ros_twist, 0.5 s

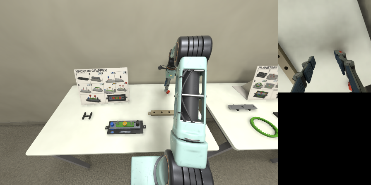R 609 -113 123, -1 1 -100, 98 -19 -1, 56. Base. Camera 1 133 676, 70 -2 -71, -2 -100 0

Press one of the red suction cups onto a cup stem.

twist: {linear: {x: 0.074, y: -0.085, z: -0.071}, angular: {x: -0.01, y: -0.01, z: 0.04}}
gripper: {position: 0.059}
cmd_vel: {linear: {x: 0.000, y: 0.000}, angular: {z: 0.000}}
